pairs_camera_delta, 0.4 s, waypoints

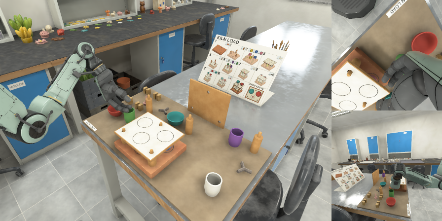R -162 -29 854, 83 51 -21, -15 57 80, 40, tips 19 26 149, 30 86 150, 8 86 150, -13 49 80. Base. Camera 645, 0 -80 -60

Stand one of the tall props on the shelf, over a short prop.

position x=+83 y=-38 z=+33 rotation rx=+23.1 ry=+0.6 rz=+8.3 grip=+1 thumb thumb_x=+0 thumb_y=+0 thumb_z=+0 index index_x=+0 index_y=+0 index_z=+0 middle middle_x=+0 middle_y=+0 middle_z=+0 ring ring_x=+0 ring_y=+0 ring_z=-1 | base forward=+0 left=+0 turn_left=+0.0
